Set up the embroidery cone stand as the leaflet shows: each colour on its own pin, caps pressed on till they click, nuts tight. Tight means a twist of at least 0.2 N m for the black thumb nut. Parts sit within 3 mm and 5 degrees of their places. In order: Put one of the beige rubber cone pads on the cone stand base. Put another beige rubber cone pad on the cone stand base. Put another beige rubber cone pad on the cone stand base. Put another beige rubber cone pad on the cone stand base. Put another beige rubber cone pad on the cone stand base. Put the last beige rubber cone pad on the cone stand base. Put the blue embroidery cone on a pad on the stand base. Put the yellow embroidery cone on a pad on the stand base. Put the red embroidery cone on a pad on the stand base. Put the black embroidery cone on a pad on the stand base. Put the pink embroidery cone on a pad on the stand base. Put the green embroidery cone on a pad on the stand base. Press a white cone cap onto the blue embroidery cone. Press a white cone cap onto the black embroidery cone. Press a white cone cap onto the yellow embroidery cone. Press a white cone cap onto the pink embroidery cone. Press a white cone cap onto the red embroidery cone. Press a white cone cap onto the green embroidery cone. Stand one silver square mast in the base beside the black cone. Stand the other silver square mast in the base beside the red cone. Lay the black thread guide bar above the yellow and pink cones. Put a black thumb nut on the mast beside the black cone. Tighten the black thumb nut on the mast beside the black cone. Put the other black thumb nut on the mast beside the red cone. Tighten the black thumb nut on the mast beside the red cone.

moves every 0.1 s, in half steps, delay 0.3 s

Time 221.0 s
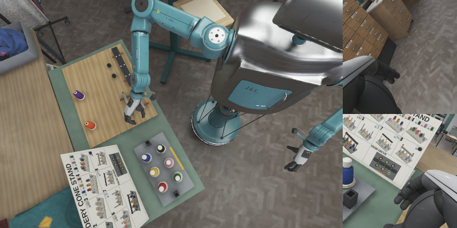C573 R455705305518594471420497440039t515520624i521573625m504573625e475624396 L659741260500600500527500596096t515512623i521394624m504394625e718670329

R434512588492510492500
R437514586492510492500
R447518578492510492500
R466526552493508494500
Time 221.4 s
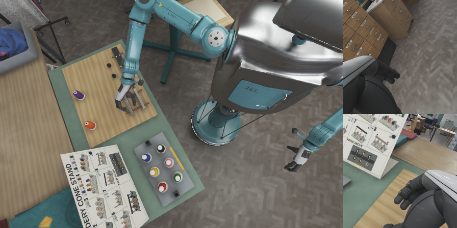C573 R440708326522590463416499446039t515520624i521573625m504573625e479617400 L659741260500600500527500596096t515512623i521394624m504394625e718670329

R483532525495506498500
R493524505497504499500
hold
hold
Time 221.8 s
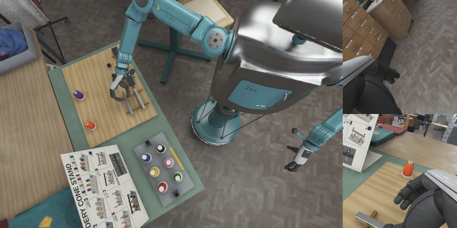C573 R430712339524587457412500452039t515520624i521573625m504573625e477616398 L659741260500600500527500596096t515512623i521394624m504394625e718670329

hold
R502516499
R501536497t500506500i500497500m500498500
R501556497t500502500i500499500
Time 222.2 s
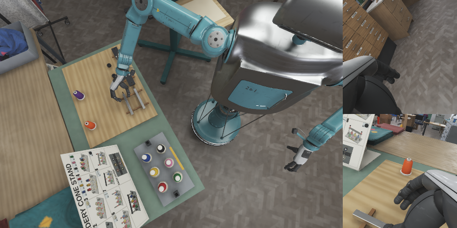C573 R430714339523587456412500453039t515520624i521573625m504573625e477618397 L659741260500600500527500596096t515512623i521394624m504394625e718670329

R502564499t500504500i500498500m500499500
R500554500t500511498i500493499m500496499
R500536500t500501500i500499500m500499500
R500518500t500507498i500495499m500496499
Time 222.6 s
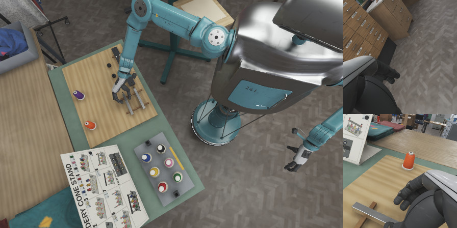C573 R430723339524587456412500453034t516523624i521572625m504572625e475624396 L659741260500600500527500596096t515512623i521394624m504394625e718670329

R500506500t499494501i500503501m500501501
hold
hold
R500500500t500503501i500495500m500495500
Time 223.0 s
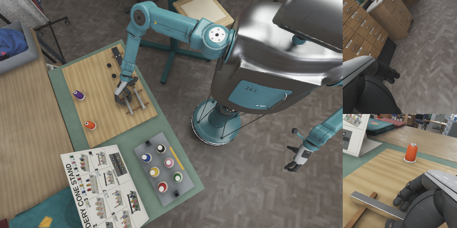C573 R430729339523587456412500453024t516529623i521567624m504569624e473630393 L659741260500600500527500596096t515512623i521394624m504394625e718670329

hold
Ri500494500m500495500
Rt500505500i500495500m500495500
Rt500505500i500495500m500495500
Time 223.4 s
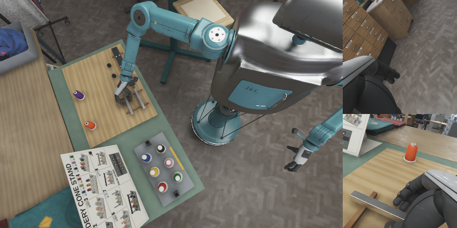C573 R430729339523587456412500453028t515525624i521568626m504568625e473630393 L659741260500600500527500596096t515512623i521394624m504394625e718670329

Rt500505500i500494500m500495500
Rt500505500i500494500m500495500
Rt500505500i500494500m500495500
Rt500500499i500500499m500494500
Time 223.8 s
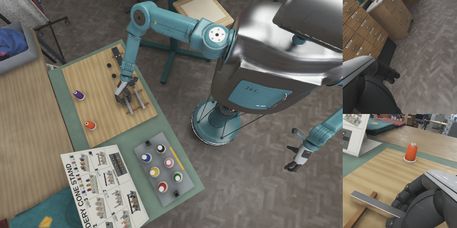C573 R430729339523587456412500453017t515531625i521562626m504562625e473630393 L659741260500600500527500596096t515512623i521394624m504394625e718670329

Rt500505498i500496498m500499499
Rt501510497i499494498m500499498
Rt501515496i499492498m500499498
Rt501513496m500497498
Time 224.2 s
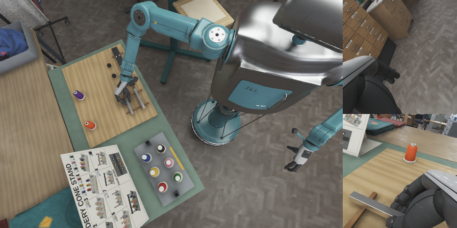C573 R430729339523587456412500453011t515532625i521558626m504557626e473630393 L659741260500600500527500596096t515512623i521394624m504394625e718670329

hold
R500492500i500491497
R500476500503500501500
R508462488511498506500
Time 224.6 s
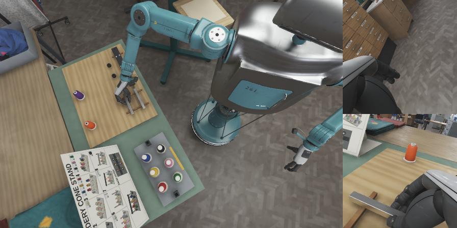C573 R430729339523587456412500453009t515534624i521558626m504559625e473630393 L659741260500600500527500596096t515512623i521394624m504394625e718670329

R517456469523498512500
R529456452530498518500e537510556
R538460442532498519500
R539464439533498520500
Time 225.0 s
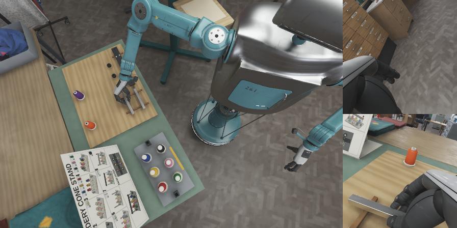C573 R431724338521590461412500452009t515534624i522558626m504559625e475627396 L659741260500600500527500596096t515512623i521394624m504394625e718670329

R538466437535498520500
R537466436535500520500
R538468433532500519500
R537468434533498520500
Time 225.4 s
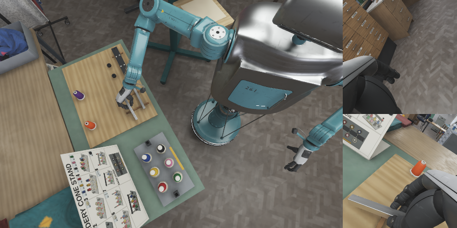C573 R438716326508598484413499451009t515534624i522558626m504559625e481631404 L659741260500600500527500596096t515512623i521394624m504394625e719670329

R537470434535498520500
R537470436535500520500
R537470436535500520500
R540470437535498520500
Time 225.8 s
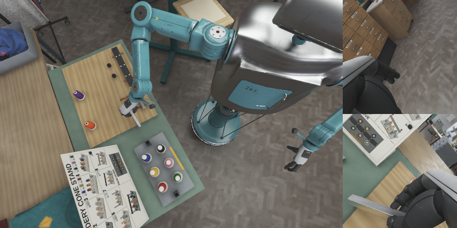C573 R445709313493599508413498450009t515534624i522558626m504559625e473632392 L659741260500600500527500596096t515512623i521394624m504394625e719670329

R539470435535498520500
R537468436535500520500e497484359
R537466434535500520500e511482360
R537466436533498520500
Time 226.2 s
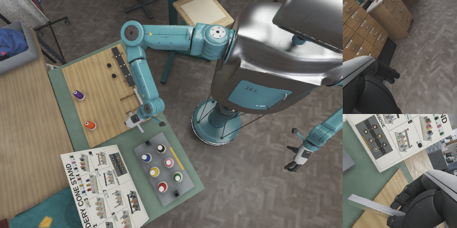C573 R452703302481594529414499449009t515534624i522558626m504559625e465631367 L659741260500600500527500596096t515512623i521394624m504394625e719670329

R538470437532498519500
R534474439535498520500
R534480439535500520500
R532496449532500519500
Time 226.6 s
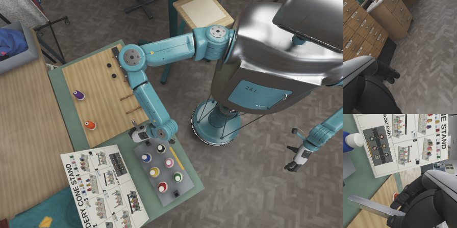C573 R460695287467578553415499448009t515534624i522558626m504559625e466628338 L659741260500600500527500596096t515512623i521394624m504394625e718670329

R522518466530498518500
R511534484523498514500e540522447
R504538494
R502528499
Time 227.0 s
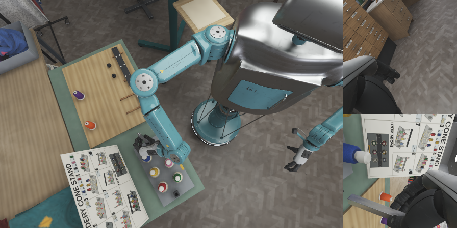C573 R467692276457558570415500448009t515534624i522558626m504559625e476629315 L659741260500600500527500596096t515512623i521394624m504394625e718670329

R501514502
hold
hold
hold
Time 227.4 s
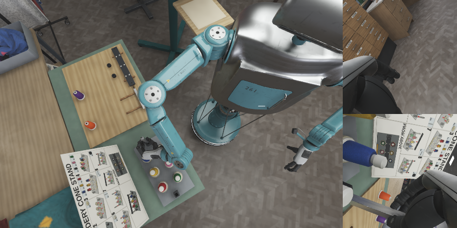C573 R467698276455550574415500447009t515534624i522558626m504559625e482634307 L659741260500600500527500596096t515512623i521394624m504394625e719670329

R495502498495502502500
R492504497490506502500
R493504499
hold
R500500500
